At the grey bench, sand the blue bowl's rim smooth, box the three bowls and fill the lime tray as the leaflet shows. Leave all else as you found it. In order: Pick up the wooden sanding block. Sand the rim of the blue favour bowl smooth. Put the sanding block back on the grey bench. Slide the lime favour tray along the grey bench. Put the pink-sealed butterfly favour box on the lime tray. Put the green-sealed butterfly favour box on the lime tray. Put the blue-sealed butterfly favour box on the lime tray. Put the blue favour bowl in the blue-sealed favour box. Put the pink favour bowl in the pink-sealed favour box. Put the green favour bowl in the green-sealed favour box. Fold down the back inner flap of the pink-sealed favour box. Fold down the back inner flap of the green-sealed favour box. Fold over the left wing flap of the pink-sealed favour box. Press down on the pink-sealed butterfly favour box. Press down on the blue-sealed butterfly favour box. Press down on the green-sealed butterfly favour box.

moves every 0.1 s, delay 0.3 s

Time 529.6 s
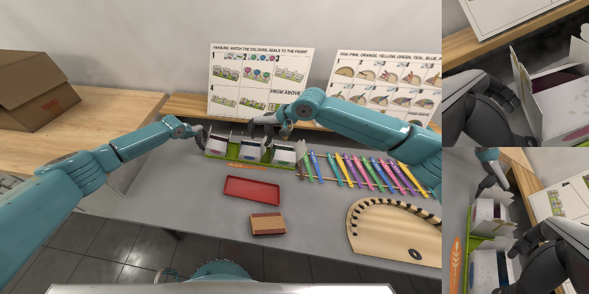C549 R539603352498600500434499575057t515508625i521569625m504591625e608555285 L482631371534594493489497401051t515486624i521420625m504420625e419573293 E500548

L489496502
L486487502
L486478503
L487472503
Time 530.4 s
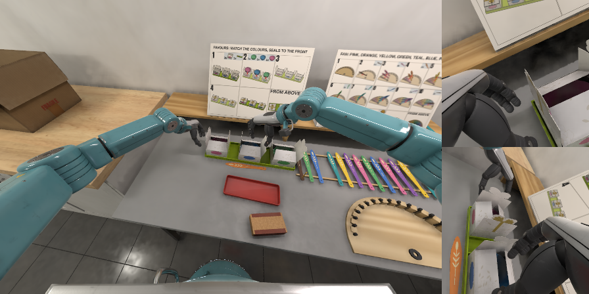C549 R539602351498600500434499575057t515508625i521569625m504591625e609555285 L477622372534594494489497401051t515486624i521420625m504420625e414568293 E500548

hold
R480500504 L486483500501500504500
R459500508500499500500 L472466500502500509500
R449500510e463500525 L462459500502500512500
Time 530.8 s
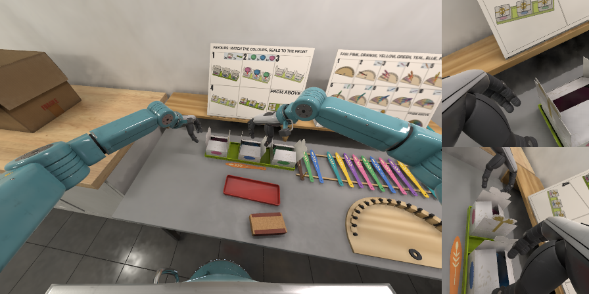C549 R539603351498600500434499575057t515508625i521569625m504591625e608555285 L475618372534594493489497401051t515486624i521420625m504420625e412566293 E500548

R450500510501499500500e462498523 L460465499502500512500e479474497
R451499509501499500500 L456474500502500512500
R454499508 L452484500502501512500
R470500505500499500500 L448493499502501512500
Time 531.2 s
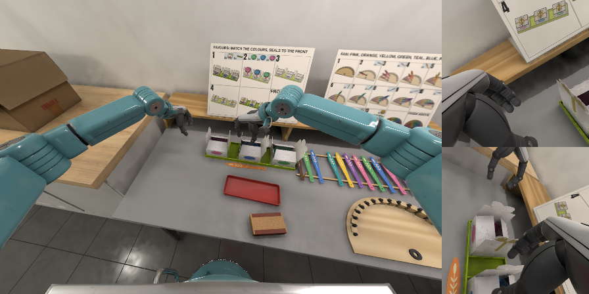C549 R523603355499600500433499574057t515508625i521569625m504591625e599556292 L463605372521598496489498401051t515487624i521420625m504420625e406560292 E500548

R489500502 L451498499502500511500
L470499500501500507500
L489500500
hold
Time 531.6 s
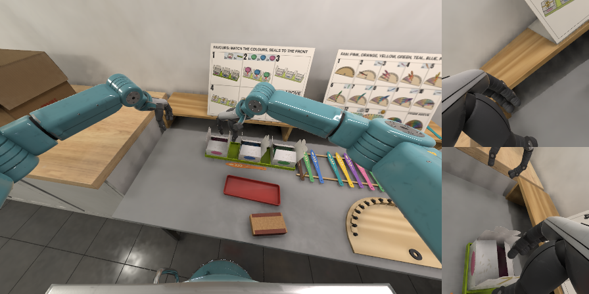C549 R507603358499600499432500573057t515508625i521569625m504591625e584556298 L441599372504600500489500401051t515487624i521420625m504420625e397553288 E500548

hold
hold
R499518501500500505500
R498534502499501510500
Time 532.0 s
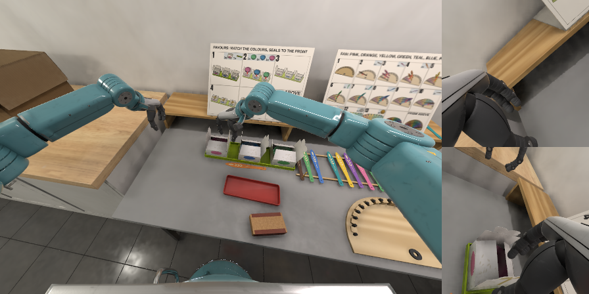C549 R507602358498600500432499573057t515508625i521569625m504591625e584556298 L436599372500600500489500401051t515487624i521420625m504420625e394553286 E500548

R499534507499501510500
R498522512
R494515509501500495500
R491513504501500487500
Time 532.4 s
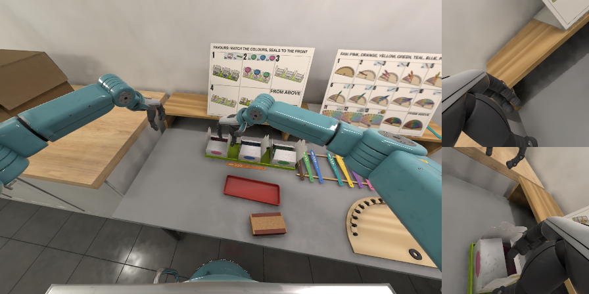C549 R507611358490599499433494574057t515508625i521569625m504591625e584561297 L436599372500600500489500401051t515487624i521420625m504420625e394553286 E500548

R490511501502500483500
R490511501502500482500
R490511501502500482500
R489510501502500483500
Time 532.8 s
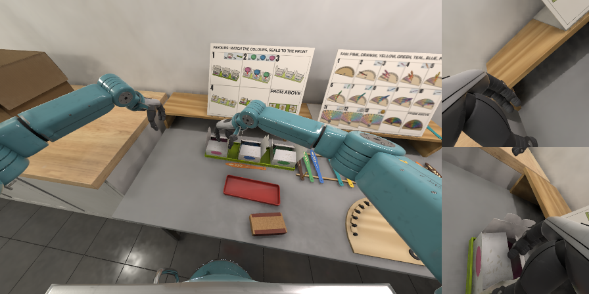C549 R504618361499600500432500574057t515508625i521569625m504591625e578564298 L436599372500600500489500401051t515487624i521420625m504420625e394553286 E500548

R485506502502500490500e470493504
R482502503501500499500
R488500503499500509500
R496502502498500516500
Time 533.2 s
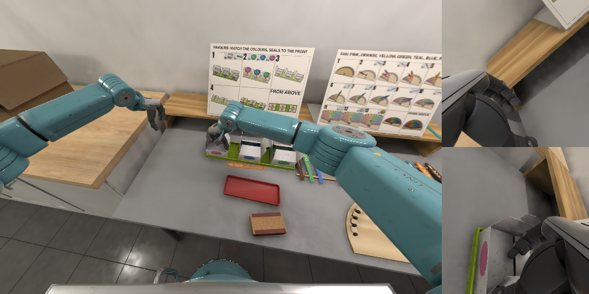C549 R501622362523597502434514574057t515508625i521569625m504591625e565561301 L436599372500600500489500401051t515487624i521420625m504420625e394553286 E500548

R501503502498500520500
R501503501499500519500
R501501501499500512500t501500500
Ri500499500
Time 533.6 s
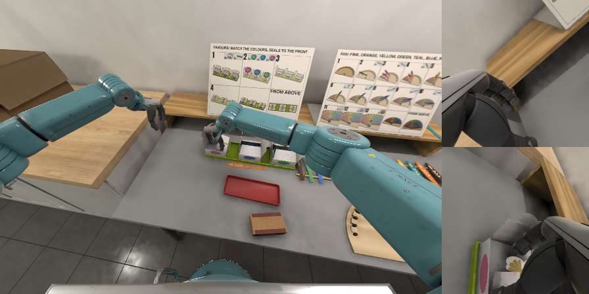C549 R496623363509600501433506574057t515508625i521569625m504591625e562562300 L436599372500600500489500401051t515487624i521420625m504420625e394553286 E500548

R499501500500500501500t502502500
hold
Rt502503499
R500497500
